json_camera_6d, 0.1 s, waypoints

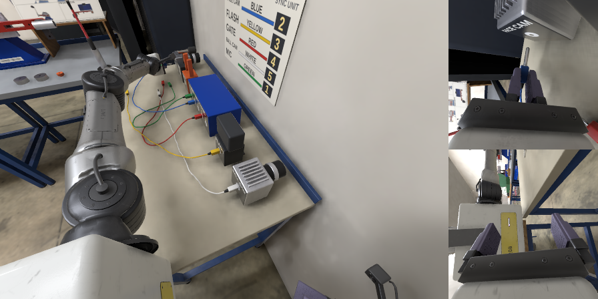R 140 267 285, -84 -28 46, 31 46 84, 94. L -339 -461 894, 5 -45 89, 18 88 43, 13. Base. Head 69 52. Camera 1271, 0 -62 -78
{"right": {"position": [0.140, 0.267, 0.285], "rotation": [0.446, -0.844, 0.298, 0.307, 0.457, 0.835], "gripper": 0.094}, "left": {"position": [-0.339, -0.461, 0.894], "rotation": [0.982, -0.143, -0.122, 0.182, 0.882, 0.434], "gripper": 0.013}, "base": [0.000, 0.000, 0.000], "head": [1.200, 0.901]}

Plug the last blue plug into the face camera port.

{"right": {"position": [0.140, 0.267, 0.285], "rotation": [0.443, -0.844, 0.302, 0.317, 0.462, 0.828], "gripper": 0.094}, "left": {"position": [-0.330, -0.465, 0.904], "rotation": [0.983, -0.131, -0.128, 0.175, 0.877, 0.448], "gripper": 0.000}, "base": [0.000, 0.000, 0.000], "head": [1.198, 0.901]}
